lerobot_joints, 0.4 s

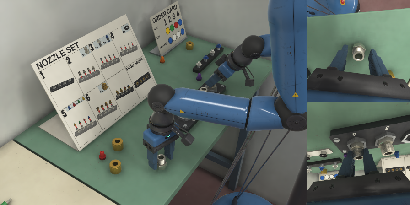R joints -32 -33 114 -22 -53 41, 329 -138 53, 57 0 -82, -1 100 0, 24. L joints 17 -23 112 0 -89 -32, 280 278 31, -1 0 -100, 26 97 0, 51. Torso joints 831. Base. Camera -109 891 812, 44 -65 -62, -82 -57 1
{"right_j1.pos": -32.4, "right_j2.pos": -32.8, "right_j3.pos": 114.4, "right_j4.pos": -22.1, "right_j5.pos": -53.3, "right_j6.pos": 40.6, "right_grip.pos": 26, "left_j1.pos": 17.2, "left_j2.pos": -22.8, "left_j3.pos": 112.0, "left_j4.pos": -0.1, "left_j5.pos": -89.5, "left_j6.pos": -32.2, "left_grip.pos": 55, "t1.pos": 830.9, "forward.pos": 0.0, "left.pos": 0.0, "turn_left.pos": 0.0}

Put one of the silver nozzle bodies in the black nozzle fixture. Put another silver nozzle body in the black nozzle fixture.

{"right_j1.pos": -32.3, "right_j2.pos": -32.7, "right_j3.pos": 114.2, "right_j4.pos": -22.1, "right_j5.pos": -53.2, "right_j6.pos": 40.6, "right_grip.pos": 43, "left_j1.pos": 17.2, "left_j2.pos": -22.8, "left_j3.pos": 112.1, "left_j4.pos": -0.1, "left_j5.pos": -89.5, "left_j6.pos": -32.2, "left_grip.pos": 21, "t1.pos": 830.8, "forward.pos": -0.2, "left.pos": 0.0, "turn_left.pos": 0.0}
